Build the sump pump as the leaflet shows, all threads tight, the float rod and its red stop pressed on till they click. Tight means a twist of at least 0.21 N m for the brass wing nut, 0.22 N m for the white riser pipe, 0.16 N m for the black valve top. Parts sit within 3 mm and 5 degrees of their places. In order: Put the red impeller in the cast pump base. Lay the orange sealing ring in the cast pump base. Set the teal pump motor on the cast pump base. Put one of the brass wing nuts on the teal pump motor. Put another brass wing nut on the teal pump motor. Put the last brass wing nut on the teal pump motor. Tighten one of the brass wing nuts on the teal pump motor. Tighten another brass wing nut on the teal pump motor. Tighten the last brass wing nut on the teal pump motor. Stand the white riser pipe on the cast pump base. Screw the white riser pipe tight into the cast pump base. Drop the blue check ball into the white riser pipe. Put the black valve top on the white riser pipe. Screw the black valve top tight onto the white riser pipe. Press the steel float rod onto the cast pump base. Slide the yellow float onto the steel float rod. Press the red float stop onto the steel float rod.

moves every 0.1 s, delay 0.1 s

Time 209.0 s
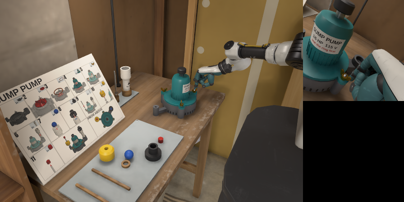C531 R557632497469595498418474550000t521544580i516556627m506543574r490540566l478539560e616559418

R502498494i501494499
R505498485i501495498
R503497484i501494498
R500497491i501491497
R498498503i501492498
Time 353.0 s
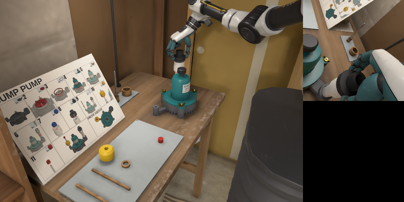C531 R534600516500600500403500476051t515511624i524577625m507577626r490542556l478541551e590548452

hold
hold
R501497496
hold
hold
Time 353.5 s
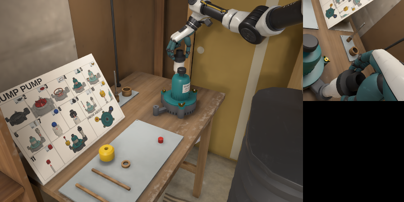C531 R534600516500600500403500477051t515511624i524577625m507577626r490542556l478541551e590548452

hold
R501501498
R501504498
R500506498
R500504498
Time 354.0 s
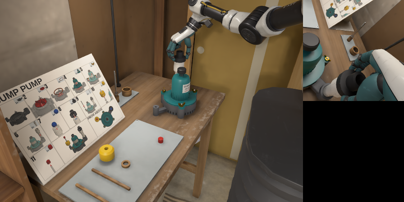C531 R534601516500600500403500477051t515511624i524577625m507577626r490542556l478541551e590548452

R501504498
R501503497
R501501497
hold
hold
R501499498500500499500
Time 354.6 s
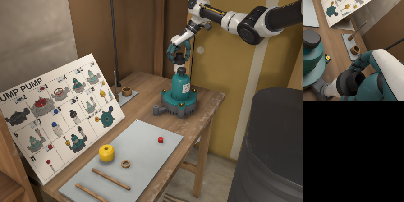C531 R534604516500600500403500477051t515511624i524577625m507577626r490542556l478541551e589548451

R501499498500502499500
R502499499500512499500
R502499499500522500500
R502499499500528500500
R502499499500531500500t501517498m499490497
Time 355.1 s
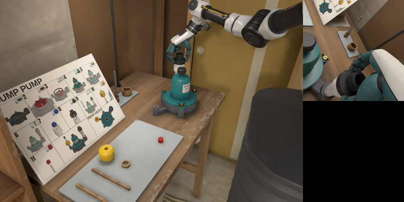C531 R534604516500600500400500491051t515511624i524577625m507577626r490542556l478541551e595552451

R502499499500535500500
R502499499501539500500
R502499499501540500500t501519498i498491499m500488497
R502499499500541500500
R502499499500543500500
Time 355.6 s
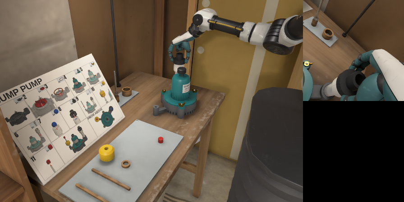C531 R534604516500600500412500548051t516512624i524577625m506578625r490542556l478541551e611557447

R502499499500547499500
R502499499500551499500
R502499499500553499500t498518498
R503499498500554499500
R503499498500553499500
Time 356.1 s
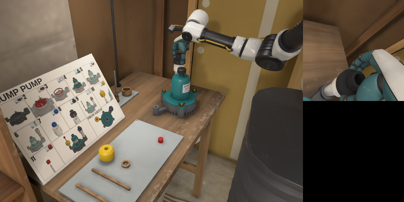C531 R535604517499600500475500597051t517512625i524577626m507577625r490542556l478541551e601569439

R503499498500554499500
R503499497500554499500
R503499497500551499500t497521497i499491498
R502499497500542499500
R502499496500533499500t497520497
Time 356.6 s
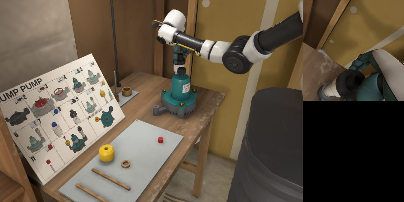C531 R535604517499600500561500579051t517511625i524576625m507577625r490542556l478541551e572566434

R503499497500528499500t498521497
R502499497500524500500t499515498i499494499m499492498
R502498496500517500500t500505500i500498500m500498500
R502499497500507500500t500499500i500502500m500501500
R502499498499492500500t500497500i500503500m500503500
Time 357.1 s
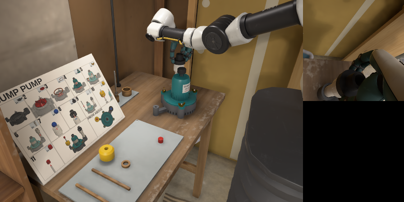C531 R535604516500600500590500543052t516510625i524576625m507577625r490542556l478541551e556550436

R502499498499481500500t499495500i499507500m500506500r500500501
R502498498500476500500t499491500i500512500m500512500r500498503l500499504
R501498499500474501500t499494500i500509500m500509500r500498506l500499503
R500498500500467501500t500499500r500499504l501497504
R499499500500458501500t500503500l501498503
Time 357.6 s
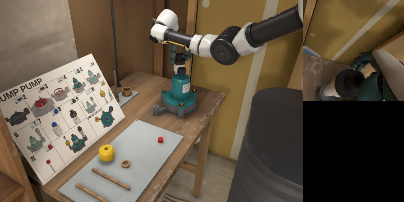C531 R536604516501600500576500566072t515501625i524589625m507589626r490541560l478541554e565561434

R500498499500451500500r500500502l501499503
R500498499500447500500
R500497499500447501500r500500502l500500502
R499497499500447501500r500500502
R498497499500446501500r500500502
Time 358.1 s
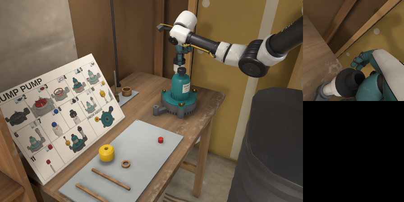C531 R536604516501600500504500600070t515504625i524589625m507590625r490540563l479539558e591571436

R498498498500446501500r500500502l500501501
R499498498499450501500
R499497499499454501500
R499497499499457502500
R499497499500459502500
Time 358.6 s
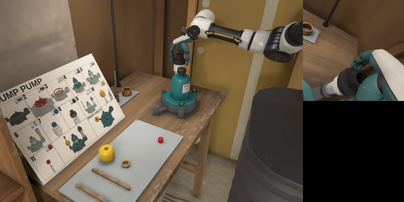C531 R535604516502600500425501566070t515504625i524589625m507590625r490540566l478539560e611561444

R500497500500461501500
R500497500499463500500
R499498499499465500500
R499498497500467501500
R500497497500471501500t500506500i500492500m500493500
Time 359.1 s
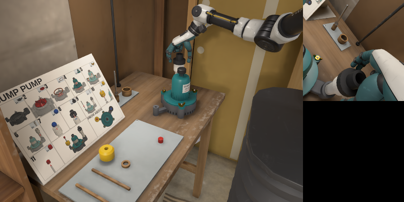C531 R535604516501600500400501507070t515504625i524589625m507590625r490540566l478539560e601554450

R500497497500480500500t500511500i500488500m500488500
R500497496500490500500t500510500i500494500m500489500
Rt500498500i500495500m500495500
R501498497500499500500t500509499i499496500m500497499r500500499
Rt502528495i499487498m499488496r500500497l501500498
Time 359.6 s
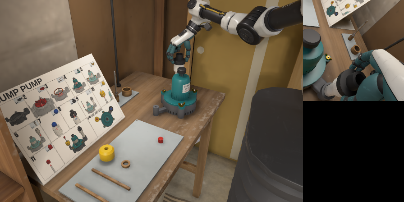C531 R534604516500600500403500477055t515510625i524580625m507579626r490540566l478539560e589548451

Rt504545487i498479496m499480493
Rr500500497l501500497
R501497498501507500500t503539489i498479496r500500497
R501497499501518500500t503534492i498482497m500483496r500500497l501500498
R501498498501527500500t502527495i498485498m500487497r500500497l500500498
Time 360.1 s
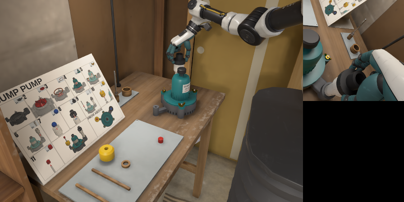C531 R534604516500600500402500482050t515513625i524578625m506578625r490540562l479539556e589549451

R501498499500530500500t501519497i499489498m500491498l500500498
R501498499500533500500t501513499i499492499m500494499r500501497l500500498
R501498499500537500500t501509499i499494499m500495499l500501498
R501498499500539500500t501508499i499495499m500496499l500501498
R501498499500541500500t501512499i499493499m500494499r499501499
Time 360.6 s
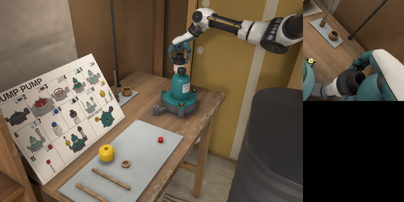C531 R534604516500600500407500538052t515512625i524578625m506578625r490541558l479540553e608556448

R501498499500541500500t501518498i499490499m500491498r499502499l500501499
R502498499500544500500t501527495i499486498m500487497
R502498499500549500500
R502498499501552499500t501525496i498486498
R502498499501554499500t501522496i498487498m499488497r500500499
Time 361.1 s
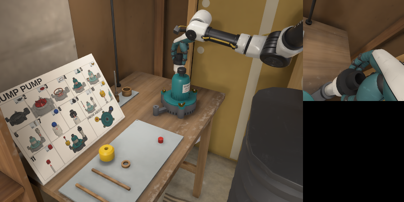C531 R535604516499600499459500591051t515513624i525578625m507578625r490543557l478541552e607565441

R502498499500554499500t501521497m499489498
R502498499500554499500t501520497i498488499m499490498
R503498498500554499500t500519497i498489498
R503498498500553499500m500491498l500501499
R503498497500546499500t500519497m500492498
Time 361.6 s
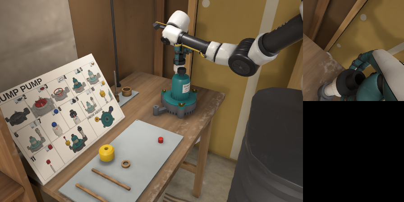C531 R535604516499600500549501587051t516512624i524577625m506577625r490543556l478541551e580569434

R502498497500535499500i499491499
R502498497500529499500t500521497i499490499
R502498498500527500500t500520497i499491499
R502498497500520500500t500509499i499496499m500497499
R502498497500511500500t500499500i500501500m500501500
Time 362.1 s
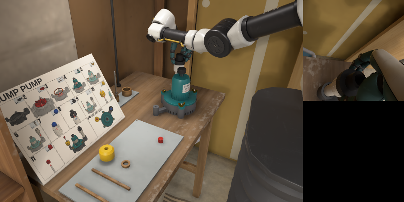C531 R535604516500600500589500546051t515511624i524577625m506577625r490543556l478542551e559554436

R502498498500498500500t501498500i500503500m500503500
R502498498500486500500t500496500i500504500m500504500
R502498498501478500500t500492500i500511500m500511500r500498502l500499501
R501497498500476500500t499493500i500509500r500498506l501497503
R500497499500472500500t499498500r500500505l501498506
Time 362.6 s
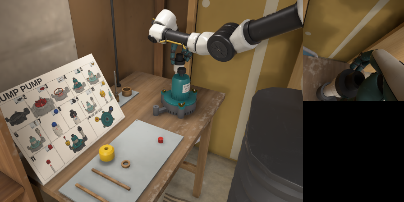C531 R536605516500600500581500559068t516504624i524586625m506586625r490541557l478542551e561557435

R500498500500463501500r500500503l501499504
R500499499500453501500t500502500r500500502
R500498499500448500500r500500502l500500502
R500498499500447500500t500501500r500500502
R499498499500447501500r500500502l500500502
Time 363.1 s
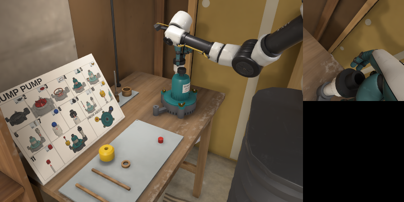C531 R535605516501600500522500598071t515504624i524589625m506589625r490541563l478540557e583570434

R499497499500446501500r500500502
R498497499500447501500l501500501
R499497499500448501500r500499501l501500501
R499498499499452501500r500499501
R499497499499455501500
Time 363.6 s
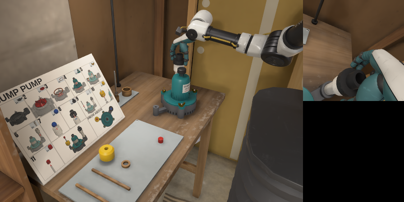C531 R535605516501600500437500578070t515504624i524589625m506589625r490541565l479540559e608565442

R499497499499458501500
R499497499500460501500
R500498499500461501500
R500497499499464501500
R500497498499467501500
